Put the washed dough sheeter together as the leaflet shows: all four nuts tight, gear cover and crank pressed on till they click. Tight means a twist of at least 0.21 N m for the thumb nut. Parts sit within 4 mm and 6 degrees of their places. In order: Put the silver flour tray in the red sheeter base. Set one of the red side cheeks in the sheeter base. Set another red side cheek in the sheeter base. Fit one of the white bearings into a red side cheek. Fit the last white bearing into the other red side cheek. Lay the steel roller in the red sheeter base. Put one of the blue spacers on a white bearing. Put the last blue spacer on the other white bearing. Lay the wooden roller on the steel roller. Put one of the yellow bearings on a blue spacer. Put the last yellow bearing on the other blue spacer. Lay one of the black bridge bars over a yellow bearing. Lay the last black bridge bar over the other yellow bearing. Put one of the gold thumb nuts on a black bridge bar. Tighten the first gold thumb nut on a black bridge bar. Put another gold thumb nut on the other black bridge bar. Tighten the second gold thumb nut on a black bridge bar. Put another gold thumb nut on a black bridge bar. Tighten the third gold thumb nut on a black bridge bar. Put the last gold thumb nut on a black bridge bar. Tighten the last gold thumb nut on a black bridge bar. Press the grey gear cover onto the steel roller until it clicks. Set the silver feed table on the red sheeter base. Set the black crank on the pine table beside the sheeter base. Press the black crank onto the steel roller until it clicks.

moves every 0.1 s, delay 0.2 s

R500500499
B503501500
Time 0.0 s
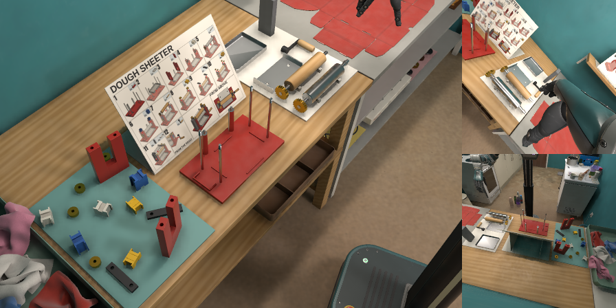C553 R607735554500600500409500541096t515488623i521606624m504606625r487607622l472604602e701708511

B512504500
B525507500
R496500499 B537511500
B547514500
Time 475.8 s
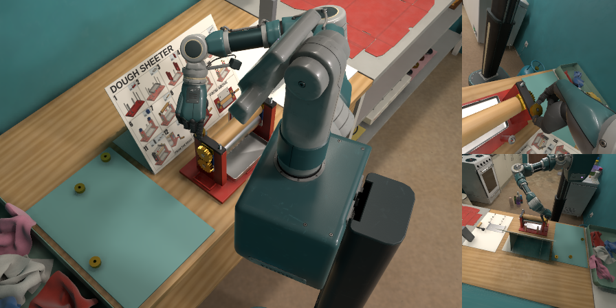C553 R477759463501600500490500401010t510529624i517564625m507545563r490543556l478542551e553692484

Rt515536485i504469486
Rt508517495i501485495
Rt500499500i499500500
Ri499501500
R501500499t501499500i500502500
Rt501499500i500502500
Rt501497500i500503500
Rt503490500i500511500m500499505r500500503l500499503
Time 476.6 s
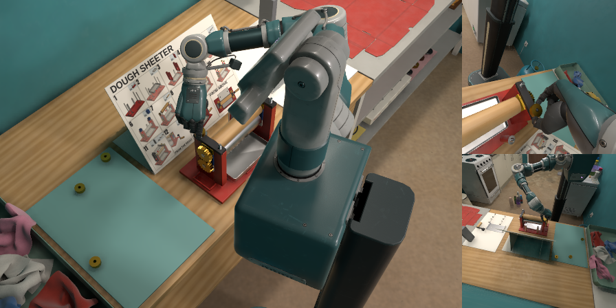C553 R477759463500600500489500401015t510526624i516566625m507545563r490543556l478542551e553692484

Rt503491500i499510500m500498507r500499504
Rt503495500i499506500m499498507r500498507l501498506
Rt502499500m499500506r500499504l500499503
Rm500501505r500501503
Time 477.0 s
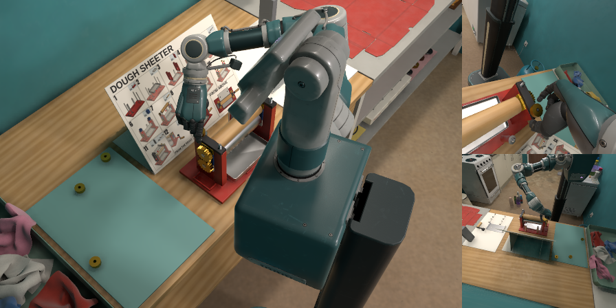C553 R477759463501600500489500401028t513517624i516576625m507543568r490542559l478541553e553692484

Rm500501503r500500502l500500502
hold
Rr500500502
Rr500500502l500500502
R500494498r500499501
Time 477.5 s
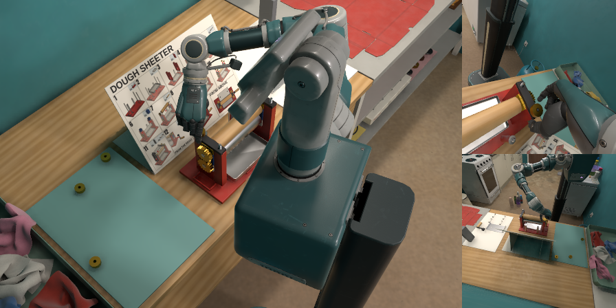C553 R477759463501600500489500401028t514517624i515577625m506543574r490541564l478539558e553692484

R500480498r500499501l501500501
R501471498
R501478498
hold
R500499499
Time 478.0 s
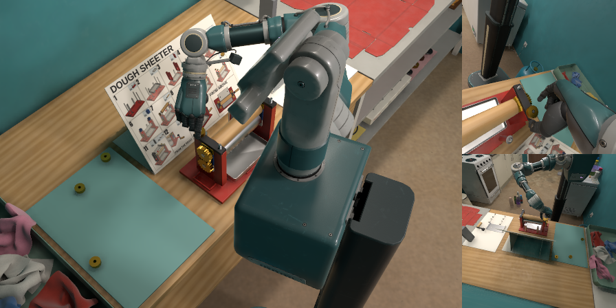C553 R477752463500600500489500401028t514517624i515577625m506543574r490540566l479539559e554690484

hold
hold
hold
R496499496500503500500
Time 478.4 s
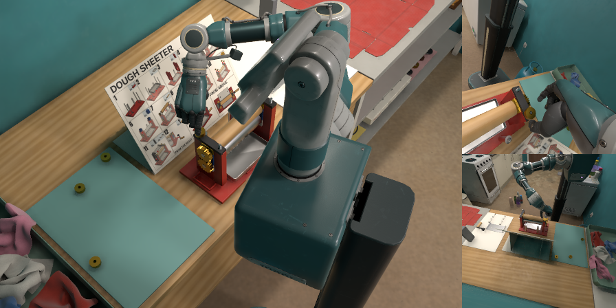C553 R477750463501600500489500401028t514517624i515577625m506543574r490540566l479539559e555689484

R490500493500506500500
R481501489501510500500
R475502486501513500500
R469501483500515501500
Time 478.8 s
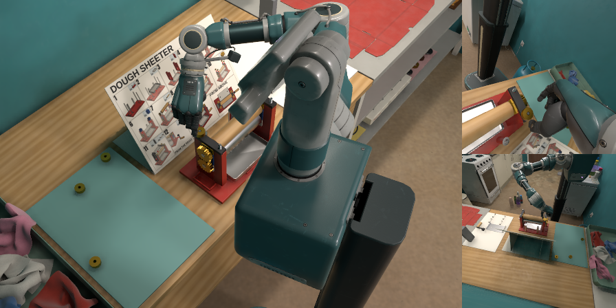C553 R475750462501600499485500401028t514517624i515577625m506543574r490540566l479539559e554690484

R466501481500517501500
R466500479500518500500
R467501478500518500500
R467502479501518501500
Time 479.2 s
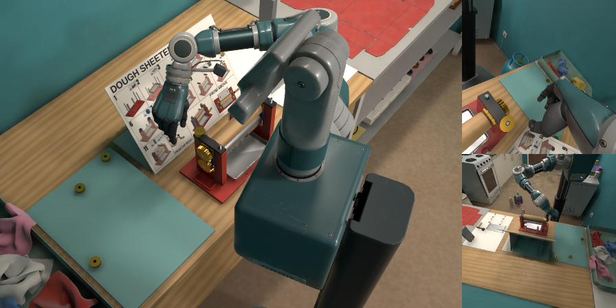C553 R461751455501600500463500407028t514517624i515577625m506543574r490540566l479539559e548694485

R467503480501518501500
R467503481500518501500e479507499
R468503481500518501500i500501500
R468504484501518501500
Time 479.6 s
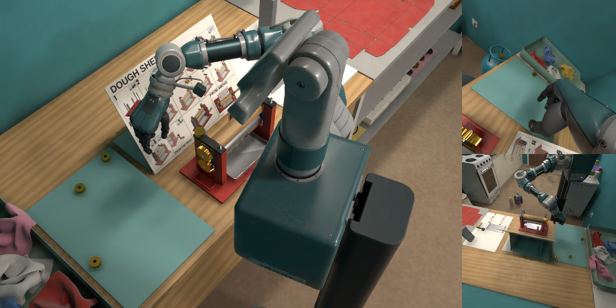C553 R448752447501600500441501419028t514517624i515577625m506543574r490540566l479539559e540699484

R468508486501517500500
R466515492500516500500
R464521496500514501500
R464527500500512501500
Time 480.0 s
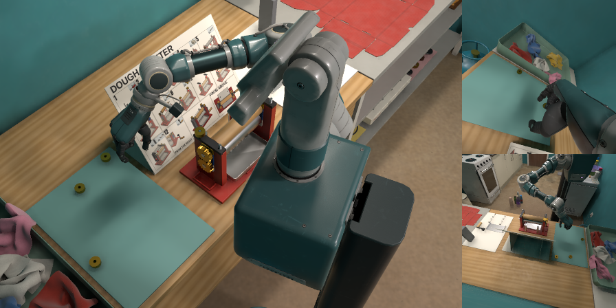C553 R435755441501600500423501436029t514517624i515577625m506543574r490540566l479539559e530702483

R465530501501512501500
R464531502501512500500
R463529503501512500500
R463528504500512501500
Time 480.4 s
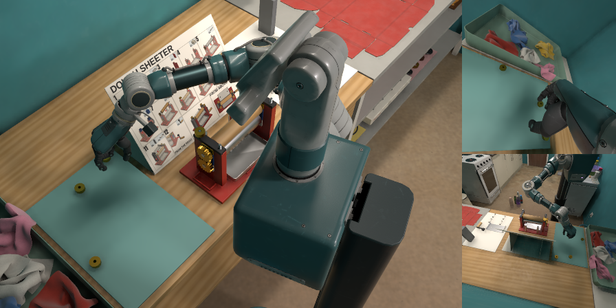C553 R420766441501600500413500451029t514517624i515577625m506543574r490540566l479539559e519709478

R465527504500512501500
R465528504501512501500
R464529505501512501500
R467528506501511500500
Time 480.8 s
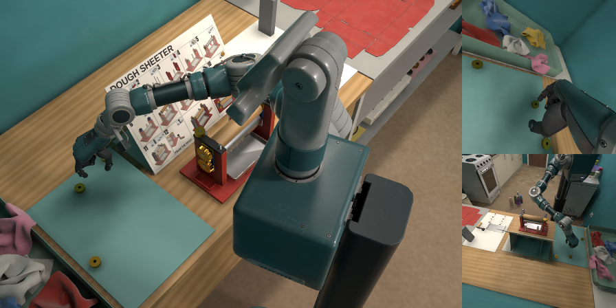C553 R405777443501600499406500466029t514517624i515577625m506543574r490540566l479539559e507716471

R472524506501510500500
R479518504501508501500
R486514502501506501500
R493508500
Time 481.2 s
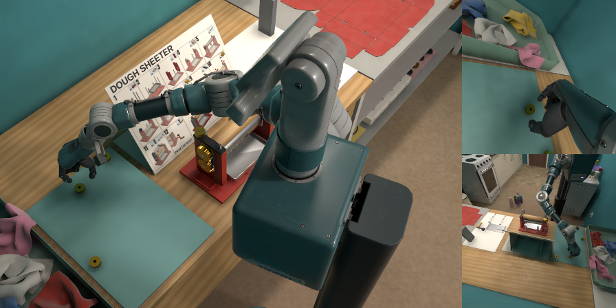C553 R393787445501600500402501478029t514517624i515577625m506543574r490540566l479539559e496721461

hold
R500500499
hold
hold
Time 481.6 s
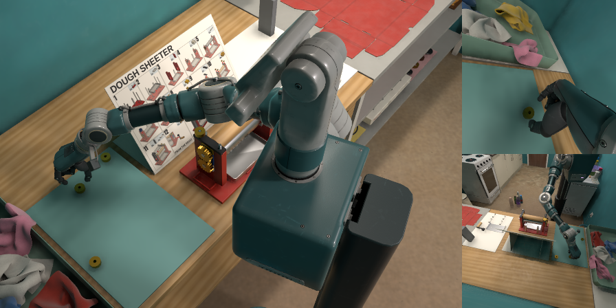C553 R389791445500600500401500483029t514517624i515577625m506543574r490540566l479539559e492722457

hold
R501501499
R502504499
R502507499
R501509499e496500496
R501511498
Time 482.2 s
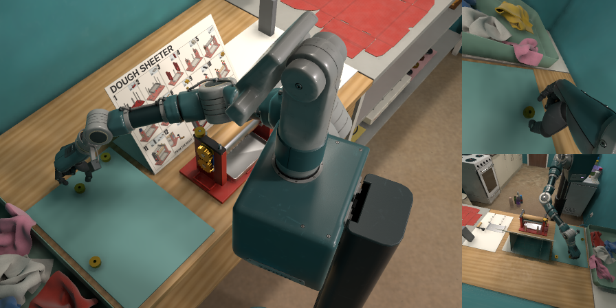C553 R389792445500600500401500483029t514517624i515577625m506543574r490540566l479539559e492722456

R501513497
R502513497
R501511498
R501508499
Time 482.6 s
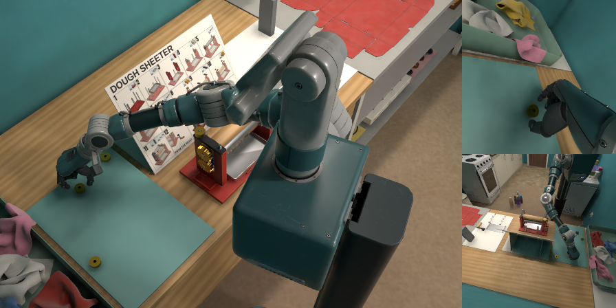C553 R389798445500600500401500483029t514517624i515577625m506543574r490540566l479539559e491723455

R500505499
R500502499
hold
hold
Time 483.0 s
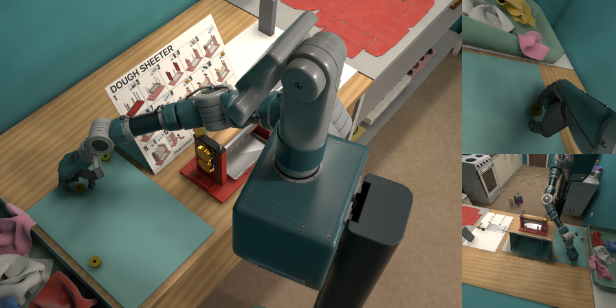C553 R389801445500600500401500483029t514517624i515577625m506543574r490540566l479539559e490725453

hold
hold
Ri499500500
R502499499
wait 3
R500498498499500500500t501503500i501497500
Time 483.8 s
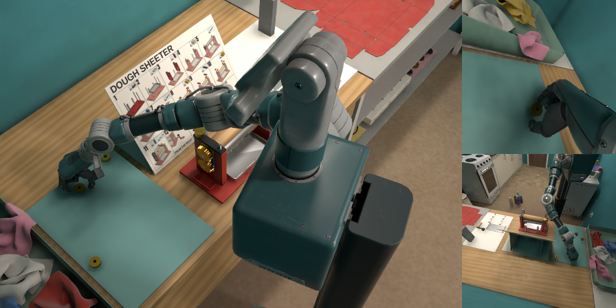C553 R389801446500600500401500483029t514517624i515577625m506543574r490540566l479539559e490725453

R499497498t501504500i501496500
R499497498t501509499i501491499m500500498r500500498l500500498
R500498498500501500500t501513498i501487498m500500497r500500497
Rt500502500i500497500m500500501r500500501l500500501
